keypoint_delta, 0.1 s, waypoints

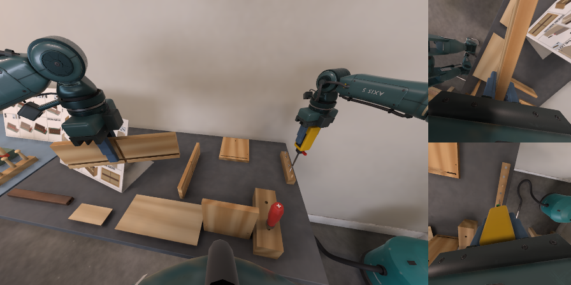R 337 341 445, 0 100 0, 97 0 24, 42. L -246 257 275, 0 100 0, -14 0 99, 15. Base. Head 2 39. Camera 553, 0 63 78, 100 0 0

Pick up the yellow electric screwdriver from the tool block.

R500492500510500502490500498 L500500500502500485498500514 B499500500
